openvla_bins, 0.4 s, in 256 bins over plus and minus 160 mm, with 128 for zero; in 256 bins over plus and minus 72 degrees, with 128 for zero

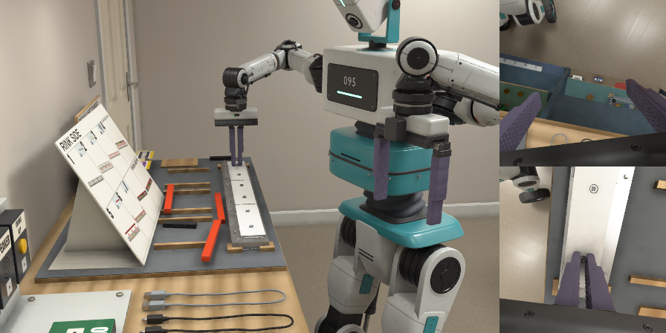R -40 -15 1759, 1 96 28, -100 4 -8, 8. L 276 67 1006, 1 96 28, 44 25 -86, 128. Base. Camera 531, -1 -96 -28

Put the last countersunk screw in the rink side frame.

126 126 127 128 128 128 46 128 128 128 128 128 128 255 128 128 128
